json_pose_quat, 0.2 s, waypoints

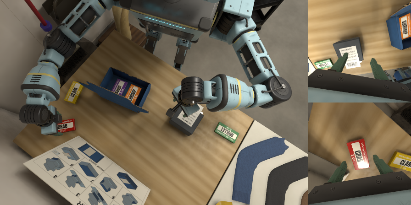R 665 -333 857, 0 0 -100, -88 -48 0, 79. L 448 166 972, 0 0 -100, -68 -74 0, 67. Base. Camera 696 90 1766, -28 -4 -96, -30 95 4
{"right": {"position": [0.665, -0.333, 0.857], "rotation": [0.001, 0.860, -0.511, 0.001], "gripper": 0.079}, "left": {"position": [0.448, 0.166, 0.972], "rotation": [0.000, -0.931, 0.364, 0.000], "gripper": 0.067}, "base": [0.000, 0.000, 0.000]}

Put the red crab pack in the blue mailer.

{"right": {"position": [0.665, -0.335, 0.837]}}
